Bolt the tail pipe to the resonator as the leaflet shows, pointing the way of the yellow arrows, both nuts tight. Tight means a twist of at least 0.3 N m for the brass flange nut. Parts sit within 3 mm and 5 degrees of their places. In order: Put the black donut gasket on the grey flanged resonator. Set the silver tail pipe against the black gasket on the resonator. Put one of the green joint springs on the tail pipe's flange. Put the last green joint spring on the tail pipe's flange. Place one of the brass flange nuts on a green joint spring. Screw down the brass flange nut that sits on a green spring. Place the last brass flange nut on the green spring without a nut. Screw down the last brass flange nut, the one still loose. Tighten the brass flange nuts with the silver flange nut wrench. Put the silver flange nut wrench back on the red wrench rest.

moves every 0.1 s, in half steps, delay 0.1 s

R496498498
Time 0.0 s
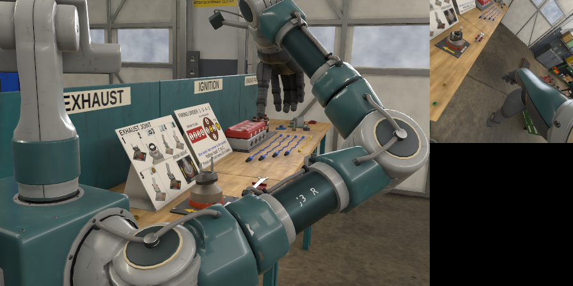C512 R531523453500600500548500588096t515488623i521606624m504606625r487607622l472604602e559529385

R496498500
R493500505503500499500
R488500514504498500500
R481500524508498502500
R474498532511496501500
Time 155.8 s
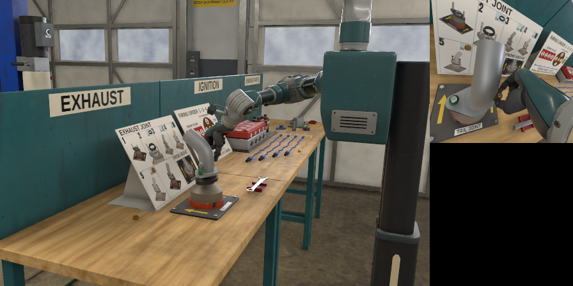C512 R500581588494599492439502579006t513532624i517562625m506544565r490541558l478541552e577524631

Rt500497500i501502500
Rt500496500i501504500
Ri500503500
Rt501497500i499502500m500499504r500499503l501498502
Ri498501500m500500506r500499504l501498503
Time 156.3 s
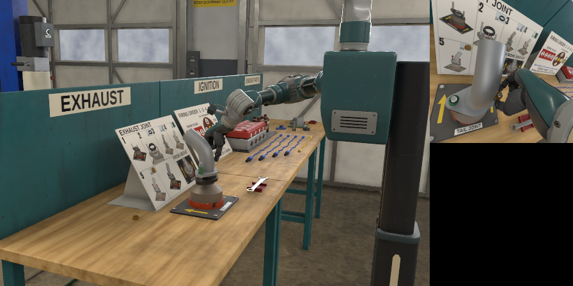C512 R500581588494599492439503579012t513528624i519566625m506544565r490541558l478541553e577524631

Rt502499500i498501500m500500506l500499502
R501500498i498501500m500500505l500500502
Rm500500502r500500502l500500502
Rm500500502r500500502
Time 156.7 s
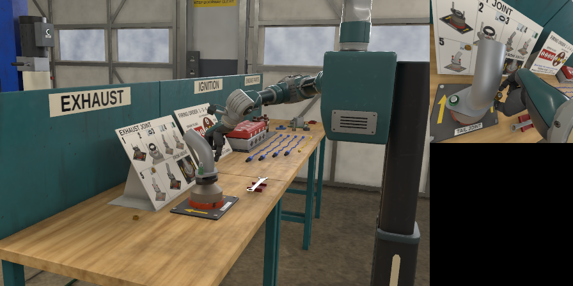C512 R500581588494599492439503579013t515527624i516567625m506543572r490540562l478539555e577524631

Rr500500502l500500502
Rr500500502
Rr500500502l500500502
R502494496t500498500i499501500r500500502
R502472496
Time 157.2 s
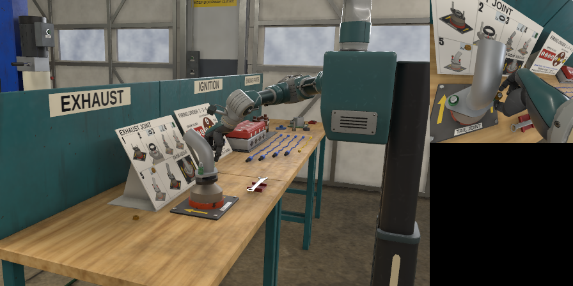C512 R500581588494599492439503579014t515527624i516567625m506543574r490540565l478539558e577524631

R504442497l501500501
R504402497
R502374496
R490360488500498500500e480436496
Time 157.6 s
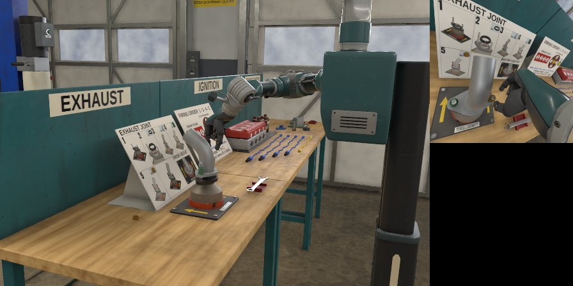C512 R501571588494599492439502579016t515525624i515568625m506543574r490540566l479539559e577520632

R473368474501496498500e456438488
R438398449504494497500
R407434428505492496500
R386472413505490496500
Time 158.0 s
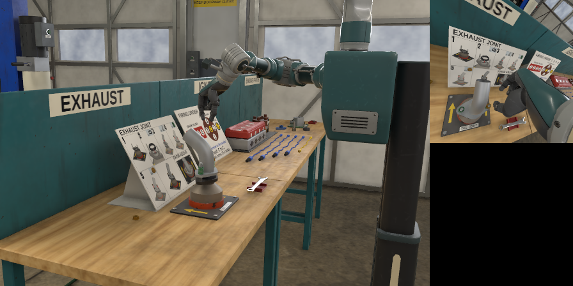C512 R493544582495600493437502577016t515525624i515568625m506543574r490540566l479539560e568508629

R383504409505488496500
R391542415505490498500
R403574426504490500500
R415602437504492502500
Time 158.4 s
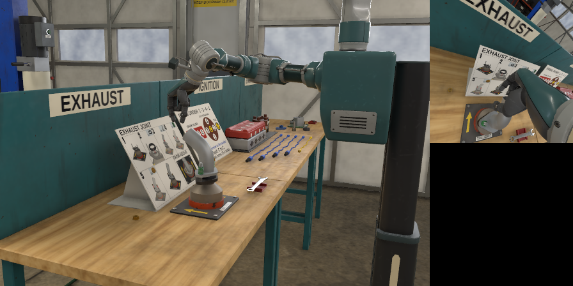C512 R470547564499600496431502573016t515525624i515568625m506543574r490540566l479539560e544506613

R424618447504492502500
R437632453
R447642459502496501500
R454644462502496501500
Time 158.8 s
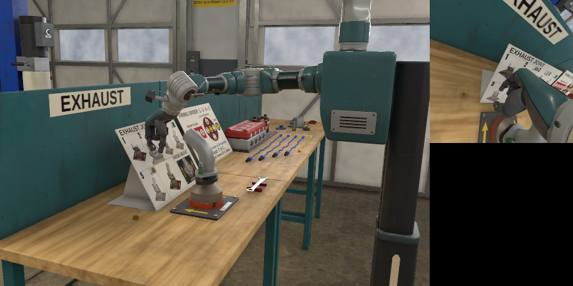C512 R456567555499600498428501570016t515525624i515568625m506543574r490540566l479539560e533516599

R458640464502494501500
R460634465504494502500
R461624466
R471596473502498501500
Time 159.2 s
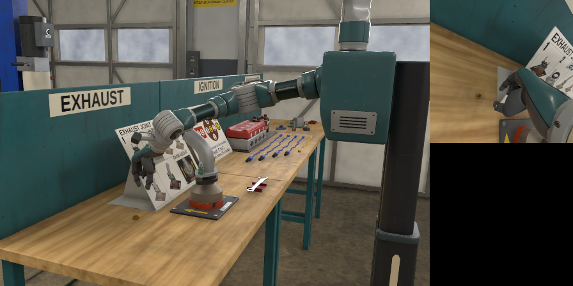C512 R446598547500600500426501567016t515525624i515568625m506543574r490540566l479539560e528529585

R482566484502498501500
R491536495
hold
hold
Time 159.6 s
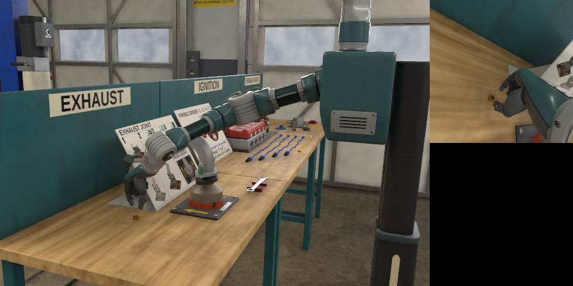C512 R442609544500600500425500566016t515525624i515568625m506543574r490540566l479539560e526536574

hold
hold
hold
R504516497500488500500
R504534497500478500500
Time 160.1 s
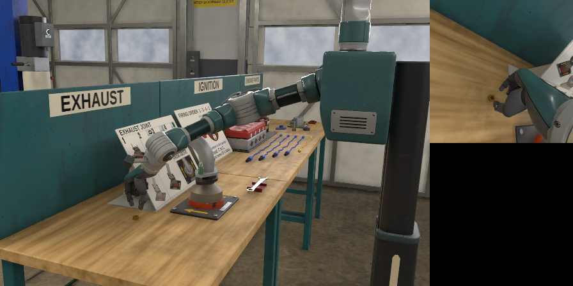C512 R442609544500600500425500566016t515525624i515568625m506543574r490540566l479539560e526536574

R503542499499478502500
R501534498499486502500
R502522496500492500500
R502508496
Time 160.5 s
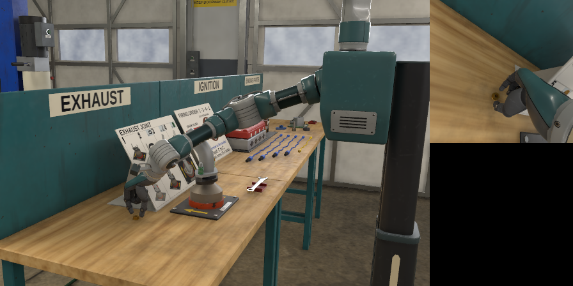C512 R442617544500600500417500556016t515525624i515568625m506543574r490540566l479539560e528539576

hold
hold
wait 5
R500500500t500504500i500496500
R500502500
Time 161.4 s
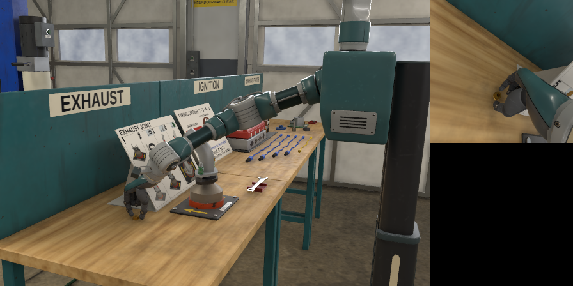C512 R442618544500600500416500555016t515525624i515568625m506543574r490540566l479539560e528540575

Ri500496500
Rt500503500i500496500
R503500499i500496500
Rt500503500i500496500
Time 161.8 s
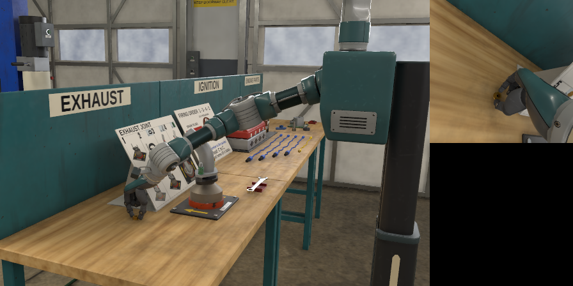C512 R441618544500600500416500555009t515529624i515563625m506543574r490540566l479539560e528540575

Ri501495500
Rt500503500i501495500
Rt501500500i500498499
Rt501505499i501495498m500500499r500500499l500500499
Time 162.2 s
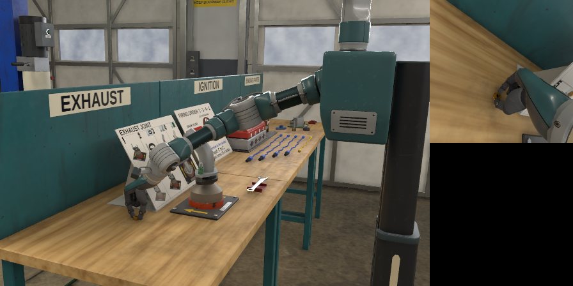C512 R442618544500600500416500555006t515531624i516560626m506543574r490540566l479539560e528540575

Rt501509498i501492497m500500497r500500497l500500497
Rt500510497
Rt500510497i501492497m500500497r500500497
Ri501491497m500500497r500500497l501501497
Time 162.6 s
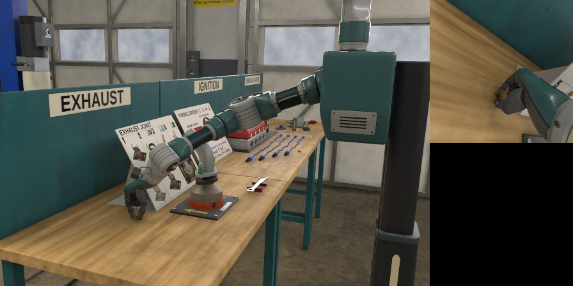C512 R442618544500600500416500555005t515532624i516559625m506544571r490540563l479539557e528540575

Rt501509498m500500497
Rm500500497r500500497
R503494499m500500497r500500497l500500498
R505474498500504500500e503494511
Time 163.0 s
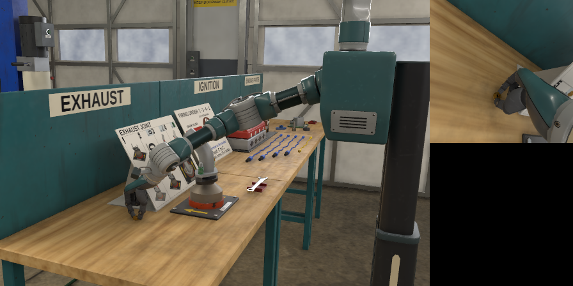C512 R442618544500600500416500555005t515532624i516559625m506544568r491540560l479540554e528540575

R512452499500510500500m500500497r500501497l500500498
R528436499500528500500
R547430500500546500500m500500497l500501498
R561428500500558500500
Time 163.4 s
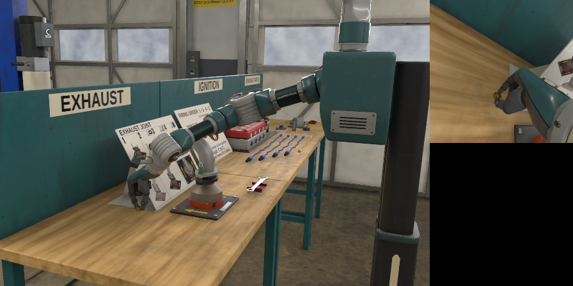C512 R445609545500600500424500565005t515532624i516559625m506544565r491541557l479540552e528537579

R568428500500564500500m500501498r499501499
R570426501501566498500
R569424498501566498500e488466496
R567426497499566497500r500502499l500501500e486446497
